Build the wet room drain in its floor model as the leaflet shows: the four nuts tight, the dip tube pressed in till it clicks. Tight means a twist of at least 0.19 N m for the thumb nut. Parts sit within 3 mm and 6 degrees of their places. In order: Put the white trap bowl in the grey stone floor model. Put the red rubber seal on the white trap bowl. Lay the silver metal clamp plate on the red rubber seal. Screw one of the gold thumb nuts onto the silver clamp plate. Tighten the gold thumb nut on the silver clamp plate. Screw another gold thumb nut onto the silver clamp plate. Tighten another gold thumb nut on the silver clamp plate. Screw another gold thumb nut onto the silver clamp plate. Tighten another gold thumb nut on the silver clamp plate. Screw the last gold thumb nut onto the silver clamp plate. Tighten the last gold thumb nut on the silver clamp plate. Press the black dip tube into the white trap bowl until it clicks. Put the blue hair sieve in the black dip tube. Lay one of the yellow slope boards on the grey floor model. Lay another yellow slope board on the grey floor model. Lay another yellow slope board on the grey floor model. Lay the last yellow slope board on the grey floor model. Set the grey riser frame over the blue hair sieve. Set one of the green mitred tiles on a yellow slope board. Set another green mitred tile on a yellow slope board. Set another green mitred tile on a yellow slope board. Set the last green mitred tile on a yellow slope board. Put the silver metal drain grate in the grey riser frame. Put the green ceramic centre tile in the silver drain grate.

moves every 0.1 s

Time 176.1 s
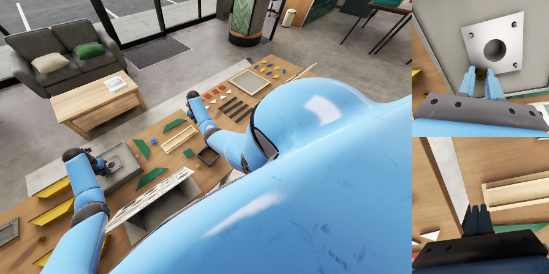C557 R482696407500600500425500434004e511633333 L357697313501600500598500521024e410629253

L500504499500553500500
L500503500500553500500
L500503500500553500500
L500503500501554500500
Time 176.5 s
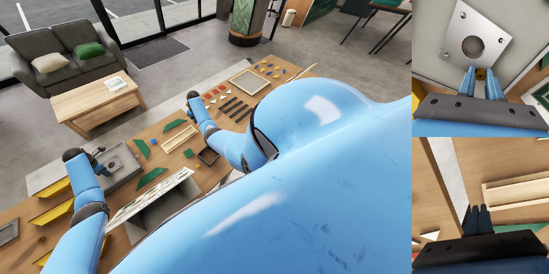C557 R482696407500600500425500434004e511633333 L357697313500600500582500443024e410629254

L500503499501553500500
L500503499500553500500
L501503499500554500500
L501503499500554500500
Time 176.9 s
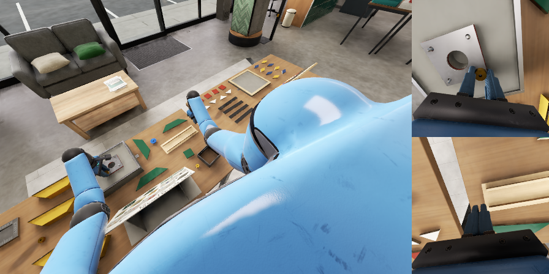C557 R482696407500600500425500434004e511633332 L357697313500600500514500401024e409629253

L501503499500553500500
L501503499500553500500
L501503499500554500500
L501503499500554500500
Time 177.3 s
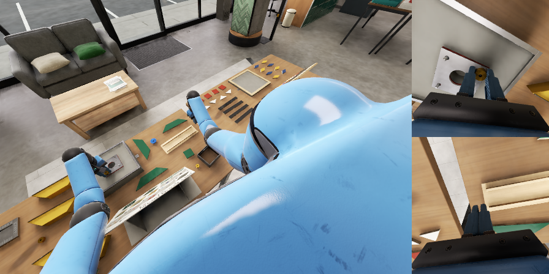C557 R482696407500600500425500434004e511633333 L357697313500600500437500423024e409629253

L501503498500553500500
L501503498500553500500
L501503498500553500500
L500503498500554500500
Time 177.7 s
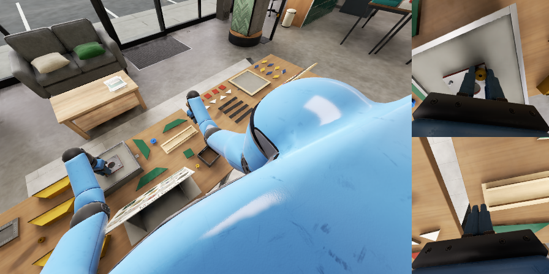C557 R482696407500600500425500434004e511633332 L357697313500600500400500494024e410629253

L500503498500554500500
L500503498500553500500
L500503498500553500500
L500503498500554501500
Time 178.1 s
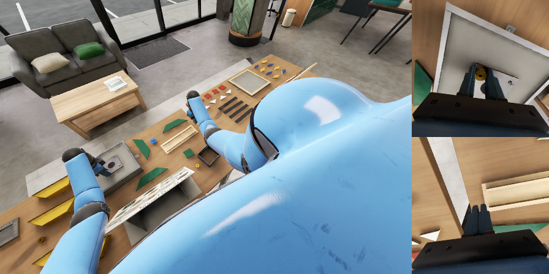C557 R482696407500600500425500434004e511633332 L357697313501600501428500569024e409629253

L500503498500553501500
L500503498500553500500
L499503498500553500500
L499503498500553500500
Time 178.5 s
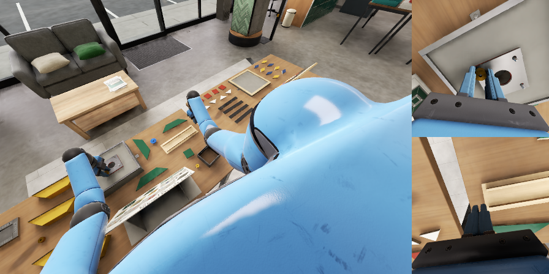C557 R482696407500600500425500434004e511633333 L357697313501600500491500600024e409629253

L499503498500553501500
L499503499500550501514
L499503499500531500510
hold
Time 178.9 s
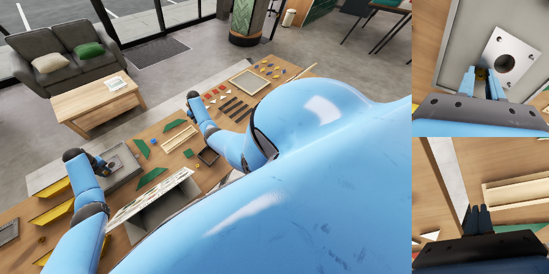C557 R482696407500600500425500434004e511633333 L357697313501600500556500583033e409629254

L499503499500501500500
L500504500500496500500
L501504500500477500500
L501503500500457500500
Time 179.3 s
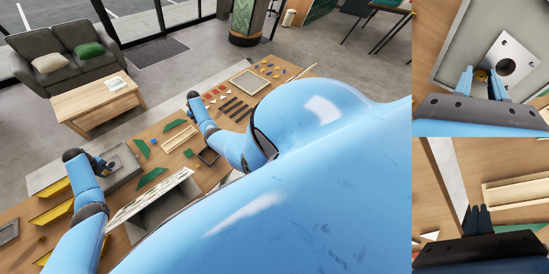C557 R482696407500600500425500434004e511633333 L357697313501600500543500590034e409629253

L501503500500448500500
L500504500500447500500
L500504499500447500500
L500504499500447500500
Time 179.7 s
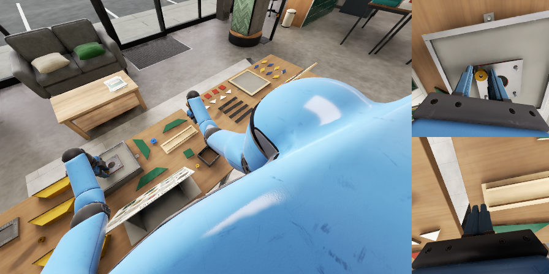C557 R482696407500600500425500434004e511633333 L357697313500600501455499589034e410630253

L500504500500446500500
L500504500500446500500
L500503500500447500500
L500503500500447499500
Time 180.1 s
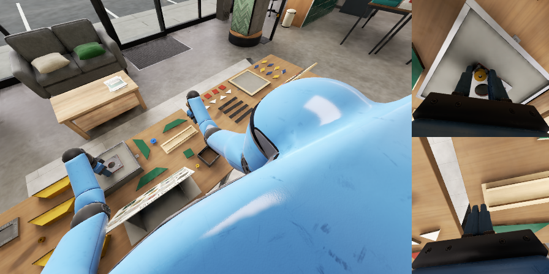C557 R482696407500600500425500434004e511633333 L357697313500600501407499537034e410630253

L500503500500447499500
L500504500500446500500
L500504500500446500500
L501504500500447500500
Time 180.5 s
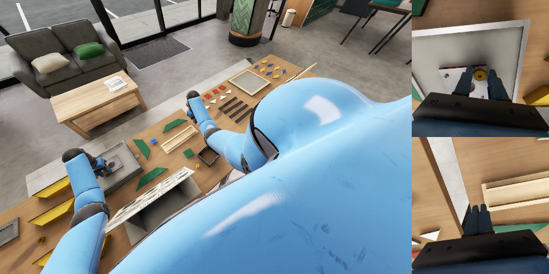C557 R482696407500600500425500434004e511633333 L357697313500600501410500457034e410630253

L501503499500447500500
L500503499500447500500
L500504500500447499500
L500504500500446499500
